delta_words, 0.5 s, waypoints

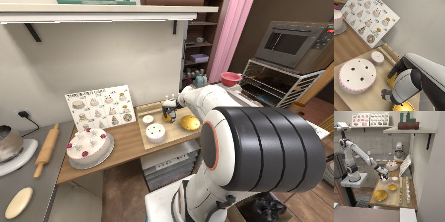R 13 562 551, -2 100 0, -58 -1 81, 25, tips 22 34 177, 21 99 178, 9 62 105, -14 57 94, -30 56 84. Base. Camera 1599, 0 66 75, 100 0 0

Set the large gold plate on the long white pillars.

R right 159 down 38 away 47 ccw 5 tipright 1 close 1t500500500i500499500m500500500r500500500l500500500 B500500500
